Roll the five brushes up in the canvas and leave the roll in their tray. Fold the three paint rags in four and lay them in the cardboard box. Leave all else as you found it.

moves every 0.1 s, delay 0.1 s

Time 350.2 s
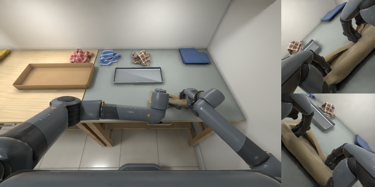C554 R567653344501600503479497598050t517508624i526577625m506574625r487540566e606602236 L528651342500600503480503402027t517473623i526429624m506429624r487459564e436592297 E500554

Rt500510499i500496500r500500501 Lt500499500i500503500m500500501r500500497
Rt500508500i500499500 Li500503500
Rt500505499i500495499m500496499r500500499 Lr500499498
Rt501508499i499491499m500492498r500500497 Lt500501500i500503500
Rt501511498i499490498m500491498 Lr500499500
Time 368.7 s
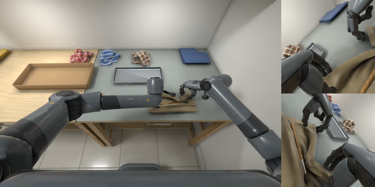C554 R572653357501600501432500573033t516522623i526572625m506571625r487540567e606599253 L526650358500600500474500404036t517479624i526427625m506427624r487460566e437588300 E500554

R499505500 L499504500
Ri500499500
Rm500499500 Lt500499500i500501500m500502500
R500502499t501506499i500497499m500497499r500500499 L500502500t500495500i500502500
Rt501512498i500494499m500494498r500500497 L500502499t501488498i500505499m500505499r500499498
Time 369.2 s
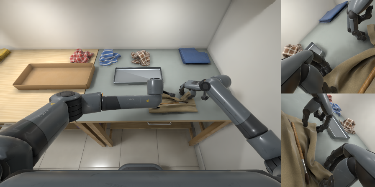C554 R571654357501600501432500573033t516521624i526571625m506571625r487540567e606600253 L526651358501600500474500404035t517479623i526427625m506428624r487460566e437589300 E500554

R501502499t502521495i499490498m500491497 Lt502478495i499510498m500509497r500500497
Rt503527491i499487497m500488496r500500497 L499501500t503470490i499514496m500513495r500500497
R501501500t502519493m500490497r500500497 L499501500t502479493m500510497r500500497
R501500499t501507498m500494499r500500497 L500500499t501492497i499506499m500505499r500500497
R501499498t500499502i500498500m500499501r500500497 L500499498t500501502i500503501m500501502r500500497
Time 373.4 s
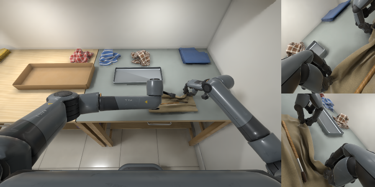C554 R575652358501600501443500582000t518545621i524558624m506554623r486543556e606600251 L524649356500600500478500403000t518455621i525441624m506446622r486457556e435589300 E500554

R502499505500510500500 L498499502500497500500
R502499505500510500500 L498499502500497500500
R502498505500509500500 L498499502
R502498505500509500500 L498499503500498500500
R503499506500509499500 L498499503500497500500
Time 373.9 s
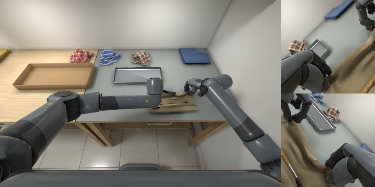C554 R576651360500600501458500591000t518545621i524558624m506554623r486543556e604602251 L523649357500600500482500402000t518455621i525441624m506446622r486457556e435589300 E500554

R502499506500509499500 L498499502500497500500
R502498506501509500500 L498499502500497500500
R502498506501510500500 L497498503500497500500
R502498505500510500500i498481492 L497498503500497500500
R502498505500509500500 L497499503
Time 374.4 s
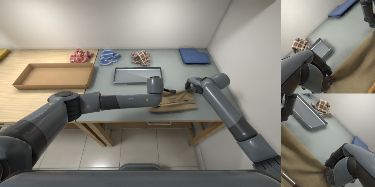C554 R577651363501600501475499597000t518545621i525558624m506554623r486543556e600605251 L522648358501600500488500401000t518455621i525441624m506446622r486457556e436589300 E500554

R503499505500508499500m500487493 L498499502500498501500
R502499503500505499500
hold
L498501501
hold
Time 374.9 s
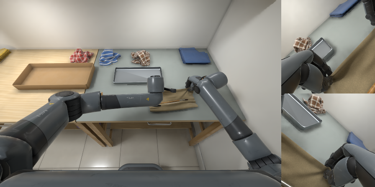C554 R578650364501600501484500599000t518545621i524558624m506553623r486543556e598607253 L522648359500600500490500400000t518455621i525441624m506446622r486457556e437589300 E500554

R501501500500500500500
hold
R502500499
hold
hold
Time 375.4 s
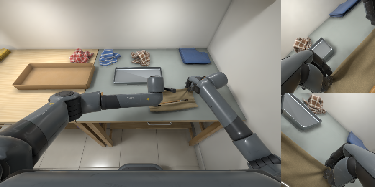C554 R578650364501600501484499599000t518545621i524558624m506553623r486543556e598607253 L522648359500600500490500400000t518455621i525441624m506446622r486457556e437589300 E500554

hold
hold
hold
hold
hold
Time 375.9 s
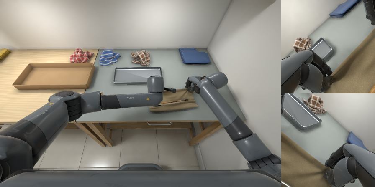C554 R578650364501600501484500599000t518545621i524558624m506553623r486543556e598607252 L522648359500600500490500400000t518455621i525441624m506446622r486457556e437589300 E500554

hold
R501500500500502500500 L499500502500499500500
R501500500500503500500 L499500505500498500500
R501500500500504500500m500487492 L500500507500497500500
R501500499500504499500 L501500507500497500500
R501501499500503499500 L501500506500497500500
R500501500500503500500 L500500507
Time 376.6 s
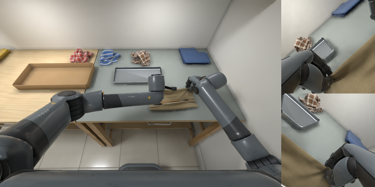C554 R578650364501600501490499599000t518545621i524558624m506553623r486543556e597608252 L522648362500600500494500400000t518455621i525441624m506446622r486457556e439589300 E500554

R500500500500504500500 L500500507501498500500
R500499500500504500500 L501501507501497500500
R499500500500504500500 L501500507500497500500
R499499500500503500500 L501498506500498500500
R499497499501502500500 L501495501501499500500
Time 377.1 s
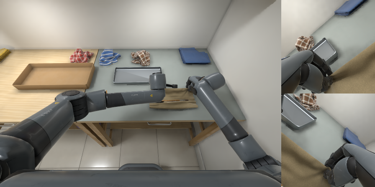C554 R578650364501600501497499600000t518545621i524558624m506553623r486543556e595609252 L523648365500600500498500400000t518455621i525441624m506446622r486457556e442588301 E500554

R500494497502501500500 L500493497502500500500
R500493495502500500500 L500492494502500500500
R500492495502500500500 L500492494503500500500
R500493495502500500500 L500493494e496497501
R500493496502500500500 L501494494502500500500e496497502
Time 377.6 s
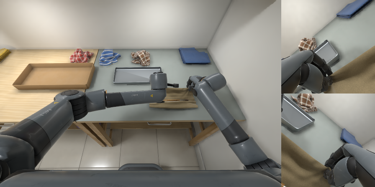C554 R578647363501600504498496600000t518545621i524558624m506553623r486543556e595609250 L523645364501600504499504400000t518455621i525441624m506446622r486457556e441588301 E500554

R500493496502500500500 L501493495502500500500
R500493495502500500500 L500493495502500500500
R500492493503500500500 L499493493503500500500
R500493491503500500500 L499494491503500500500
R500494490503500500500 L500494489503500500500
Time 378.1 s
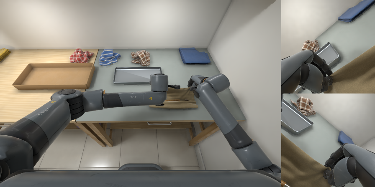C554 R578643360501600508498492600000t518545621i524558624m506553623r486543556e596609245 L523641361501600508499508400000t518455621i525441624m506446622r486457556e438588301 E500554

R500494491503500500500 L500494489503500500500
R500494491503500500500 L500495490503500501500
R500495490503500500500 L500495491503500501500
R500497489503500500500t504528485 L500496490503500500500
R500498489503500500500 L500498489503500500500
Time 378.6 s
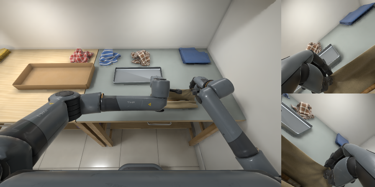C554 R578640355501599514498486599000t518545621i524558624m506553623r486543556e597610238 L523638356500599514499514401000t518455621i525441624m506446622r486457556e436589300 E500554

R500498488503500500500 L500499488503500500500
R500499488503500500500m500486493 L499499489503500500500
R499499489503500500500 L499499488503500500500
R499499489503500500500m500486492 L499499489503500500500e497500499
R500500490503500500500t504528484i498480492m500486492 L499500490503500500500
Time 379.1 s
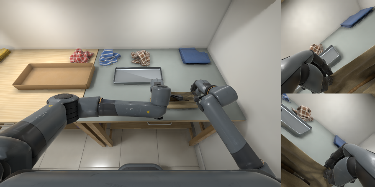C554 R578639349501598519498481598000t518545621i524558625m506553623r486543556e596610230 L523637350500598520499520402000t518455621i525441624m506446622r486457556e434591298 E500554

R500501490503500500500 L500501491503500500500
R500502491504500500500 L501502491503500500500
R500502491504500500500t504529484m500486492 L501502491503500500500
R500502491503500500500 L500503491503500500500
R500502491503500500500i498480491 L500503491504500500500
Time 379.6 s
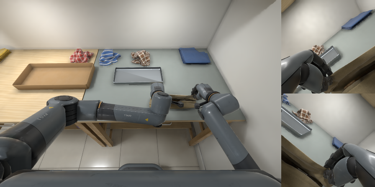C554 R578640345501597526498474597000t518545621i524558625m506553623r486543556e594610221 L523638345500597525499525403000t518455621i525441624m506446622r486457556e434592297 E500554

R500502491504500500500 L500503490504500500500
R500502492m500485492 L500502491503500500500
R500501495502500500500 L499501495
hold
R500500500 L500500500
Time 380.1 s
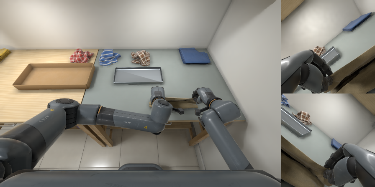C554 R578640341501595531498469595000t518545622i524558625m506553624r486543556e591610215 L523639341501595531499531405000t518455621i525441624m506446622r486457556e433594296 E500554

L500500500
hold
hold
hold
hold
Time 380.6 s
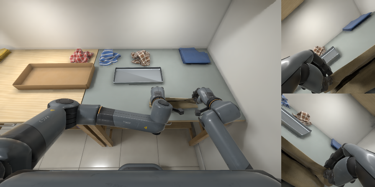C554 R578640341501595531498469595000t518545622i524557625m506553624r486543556e591610215 L523639341500595531499531405000t518455621i525441624m506446622r486457556e433594296 E500554

hold
hold
hold
hold
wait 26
R500502496501500500500 L500501497502500500500
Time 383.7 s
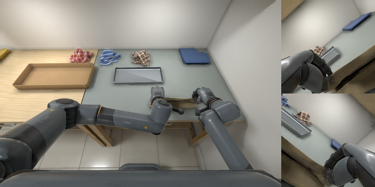C554 R578640341501595531498469595000t518545622i524557625m506553624r486543556e591610215 L523639341500595531499531405000t518455621i525441624m506446622r486457556e433594296 E500554

R500503493503500500500 L500503494504500500500
R500504492504500500500 L500504492504500500500
R500504492504500500500 L499504492503500500500
R500505492503500500500 L500504491503500500500e501501499
R500505493503500500500 L500504492504500500500
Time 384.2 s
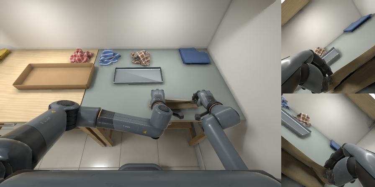C554 R578642338501593536498464593000t518545622i524557625m506553624r486543556e588610210 L523641338500593536499536407000t518455621i525441624m506446622r486457556e433595295 E500554

R500504492504500500500 L500504493504500500500
R500504492504500500500 L500505492503500500500
R500504492503500500500 L500504493502500500500
R500504494502500500500 L500504494502500500500
R500505495502500500500 L500504495502500500500
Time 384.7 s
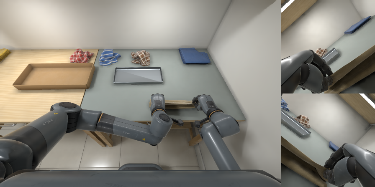C554 R578644334501591541498459591000t518545622i524557625m506553624r486543556e583609203 L523643334500591541499541409000t518455621i525441624m506446622r486457556e434597294 E500554

R500505495 L500504495502500500500
R500505494502500500500 L500504495502500500500
R501504495t504530483 L500504495502500500500
R501504495502500500500 L500504495
R500505495502500500500 L500504495502500500500
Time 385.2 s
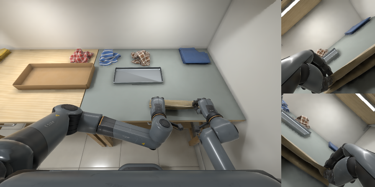C554 R578647331501590544498456590000t518545622i524557625m506553624r486543556e580608200 L523645331501590545499545410000t518455621i525441624m506446622r486457556e435598292 E500554

R499505494502500500500m500485491 L500504495
R499503495 L500504495502500500500
R500502497501500501500 L501502497
hold
L500500500
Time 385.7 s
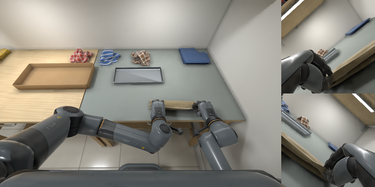C554 R578648329501588547498453588000t518545622i524557625m506553624r486543556e577608197 L523647329501588547499547412000t518455621i525441624m506446622r486457556e435600291 E500554

hold
hold
hold
hold
hold
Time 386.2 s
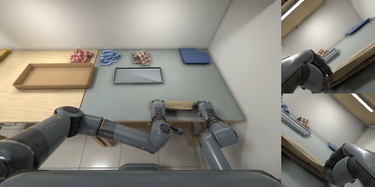C554 R578649329501588547499453588000t518545622i524557625m506553624r486543556e577608197 L523647329501588547499547412000t518455621i525441624m506446622r486457556e435600291 E500554

hold
hold
hold
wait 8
R500501499 L500501498
R500501497t503525487i499482493m500488493r500499501 L500501497t503478489i499517494m500510496r500501501
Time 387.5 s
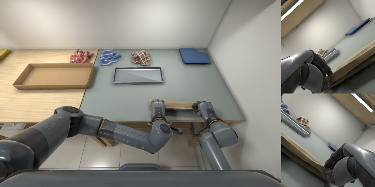C554 R578649329501588547499453588000t518545622i524557625m506553624r486543556e577608197 L523647329501588547499547412000t518455621i525441624m506446622r486457556e435600291 E500554

R500501496t501508496i499492496m500497497r500498505 L500501496t501493497i499508497m500502499r500502505
R500501496t500495501i500498499m500503500r500499507 L501502496t499508502i500501500m500496502r500501507
R500502497t499486502i501506500m500510501r500498509 L501502497t499515503i501494500m500490502r500502509e503499501
R500501497t499489502i500502500m500506501 L501502497t499513503i500497500m500494502e502499502
R499500495t499488501i501507500m500508501 L500501496t500511501i501494500m500493501
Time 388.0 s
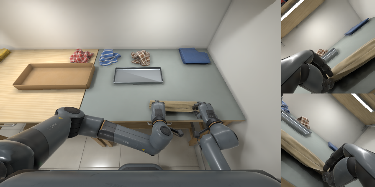C554 R578650327501588547499453588006t517536623i525560625m506559624r487541565e576607195 L523648327501588547499547412009t517465623i525439625m506439624r487459565e436600291 E500554

R499499494t500496500i500502500m500502500 L500499494t500503500i500499500m500498500
R500499493t500496500i500504500m500504500 L500498493t500503500i500497500m500497500
R500499493 L500499492
R501499493t500498500i500503500m500503500 L500499493i500498500m500498500
R500498494499500500500t500498500i500503500m500502500 L501497494499500500500t500502500i500498500m500498500
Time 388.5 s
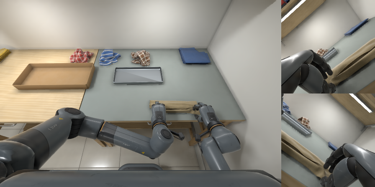C554 R578649324501588547499453588020t517529623i525565625m506565624r487540567e576605192 L523648324501588547499547412020t517472624i525435625m506435625r487460567e436601290 E500554

R498492498494498499500t500497500i500503500m500503500 L502492497494501500500t500503500i500497500m500497500
R495487502488497499500 L503486501488502501500t500502500i500498500m500498500
R493484504485496500500t500496500i500503500m500503500 L504483503485504501500t500503500i500497500m500497500e494491508
R492485504484496500500 L505484503485504500500e495490508
R492489504484496500500t500498500 L504489504484504500500i500498500
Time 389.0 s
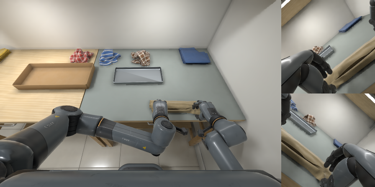C554 R575644323500595531494469595028t517525623i526569625m506569624r487540567e588602195 L525642323502595531495531405027t517475624i525431625m506431625r487460567e434599291 E500554

R493493505484496500500 L503495504484504500500
R494496505484496500500 L502498504484504500500
R494497506484496500500 L503498504484504500500
R495498506483496499500 L503498504484504501500
R495498506483496499500 L503498504484503501500
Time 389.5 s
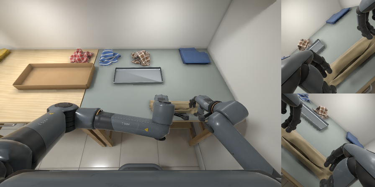C554 R572642325499600502487498599030t517523623i526570625m506570624r487540567e604599213 L527639324502600501488502401030t517476624i526430625m506430625r487460567e433596293 E500554

R494498506484496500500 L503498504484503500500
R494498506484497500500 L504498504483504500500e505494506
R493498506483497500500 L504498504483504500500e506493507
R494498506483496500500 L503498504484503500500e507494506
R496499506485497500500 L502500504485502500500
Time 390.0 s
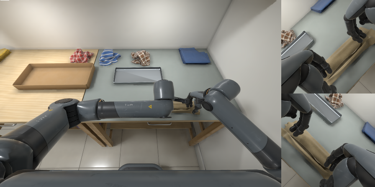C554 R569641326500596471481528594030t517523623i526570625m506570624r487540567e610598234 L529638326501596471481471406030t517476624i526430625m506430625r487460567e435594296 E500554

R498501504486499500500 L501501504486501500500
R500502503486500500500 L500502504486500500500
R500502503485500500500 L500503504486500500500
R500502504485500500500 L500503503485500500500
R500503504486500500500 L499503503485500500500
